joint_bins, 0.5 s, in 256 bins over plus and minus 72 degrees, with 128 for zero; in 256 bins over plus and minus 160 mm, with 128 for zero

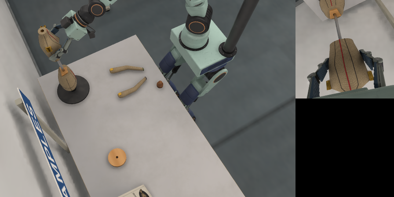R joints 45 18 31 110 11 -1 -22, 670 -168 400, 81 -12 -57, 14 99 0, 101. Torso joints 350. Base. Camera 644 615 1344, -21 -36 -91, -88 48 1

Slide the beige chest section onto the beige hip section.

128 129 128 129 128 126 128 147 128 128 128 128
